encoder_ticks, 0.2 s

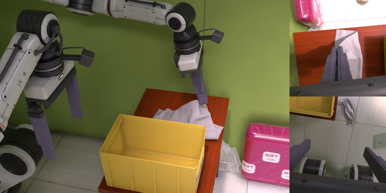R joints 61 3 -65 100 63 -115 84, 371 32 553, 0 0 -100, 0 -100 0, 128. L joints 58 36 -53 59 55 -76 19, 636 355 449, 25 2 -97, 6 -100 0, 2. Torso joints 11. Camera 752 -518 1107, -26 76 -59, 96 28 -6
2741,2085,1309,3187,2760,738,3006,128,2711,2457,1440,2720,2678,1178,2260,2,11

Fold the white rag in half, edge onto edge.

2741,2085,1309,3188,2760,738,3006,128,2716,2449,1438,2755,2678,1159,2254,0,11
